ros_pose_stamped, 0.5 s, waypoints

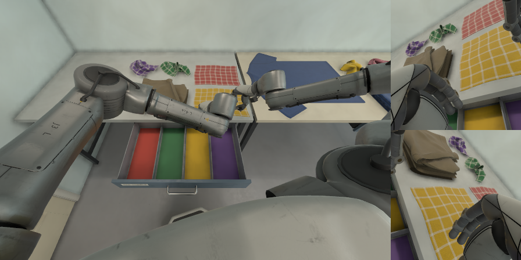R 578 -390 918, 0 0 -100, 94 34 0, 36, tips 14 24 134, 25 77 135, 7 77 135, -12 78 131. L 533 -218 916, 0 0 -100, -99 -11 0, 36, tips 14 -24 134, 25 -77 135, 7 -77 135, -11 -77 131. Base. Head -17 54. Camera 125 -25 1467, 55 -17 -82, -30 -96 0
right_pose: {position: {x: 0.5781, y: -0.3904, z: 0.9182}, orientation: {x: 0.573, y: 0.820, z: 0.000, w: 0.002}}
right_gripper: {position: 0.0363}
right_thumb: {thumb_x: 0.0143, thumb_y: 0.0244, thumb_z: 0.1337}
right_index: {index_x: 0.0247, index_y: 0.0767, index_z: 0.1350}
right_middle: {middle_x: 0.0065, middle_y: 0.0773, middle_z: 0.1350}
right_ring: {ring_x: -0.0115, ring_y: 0.0780, ring_z: 0.1311}
left_pose: {position: {x: 0.5333, y: -0.2176, z: 0.9162}, orientation: {x: -0.744, y: 0.668, z: 0.000, w: 0.002}}
left_gripper: {position: 0.0364}
left_thumb: {thumb_x: 0.0143, thumb_y: -0.0243, thumb_z: 0.1339}
left_index: {index_x: 0.0246, index_y: -0.0771, index_z: 0.1349}
left_middle: {middle_x: 0.0069, middle_y: -0.0768, middle_z: 0.1354}
left_ring: {ring_x: -0.0114, ring_y: -0.0772, ring_z: 0.1314}
base: {forward: 0.0000, left: 0.0000, turn_left: 0.000}
head: {pan: -0.300, tilt: 0.951}

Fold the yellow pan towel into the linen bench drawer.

right_pose: {position: {x: 0.5782, y: -0.3905, z: 0.9181}, orientation: {x: 0.573, y: 0.820, z: 0.000, w: 0.002}}
right_gripper: {position: 0.0365}
right_thumb: {thumb_x: 0.0144, thumb_y: 0.0242, thumb_z: 0.1338}
right_index: {index_x: 0.0246, index_y: 0.0774, index_z: 0.1350}
right_middle: {middle_x: 0.0065, middle_y: 0.0772, middle_z: 0.1355}
right_ring: {ring_x: -0.0115, ring_y: 0.0774, ring_z: 0.1312}
left_pose: {position: {x: 0.5332, y: -0.2178, z: 0.9162}, orientation: {x: -0.744, y: 0.668, z: 0.000, w: 0.002}}
left_gripper: {position: 0.0366}
left_thumb: {thumb_x: 0.0144, thumb_y: -0.0240, thumb_z: 0.1339}
left_index: {index_x: 0.0251, index_y: -0.0770, index_z: 0.1354}
left_middle: {middle_x: 0.0070, middle_y: -0.0768, middle_z: 0.1354}
base: {forward: -0.0581, left: -0.1386, turn_left: 0.154}
